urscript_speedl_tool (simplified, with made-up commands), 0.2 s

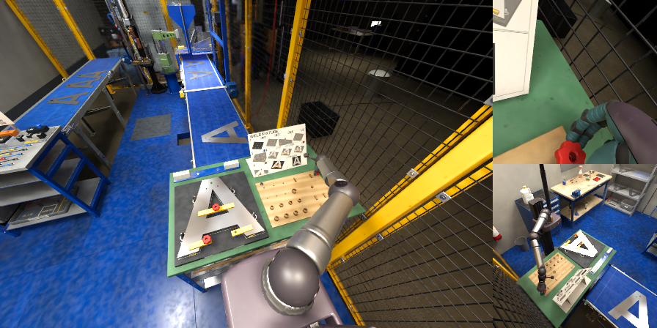R 483 856 739, 0 100 0, 65 0 76, 34, tips 15 22 124, 23 71 125, 6 71 125, -10 41 57, -21 40 52. Base. Camera 897, 0 72 69, 100 0 0

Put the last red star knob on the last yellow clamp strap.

speedl(in_tool([0.002, -0.006, -0.192, 0.00, 0.00, 0.02]), a=5)
rq_move(206)
set_thumb([0.000, 0.000, 0.000])
set_index([0.000, 0.000, 0.000])
set_middle([0.000, 0.000, 0.000])
set_ring([0.000, 0.000, 0.000])
set_little([0.000, 0.000, 0.000])
set_base([0.000, 0.000, 0.00])
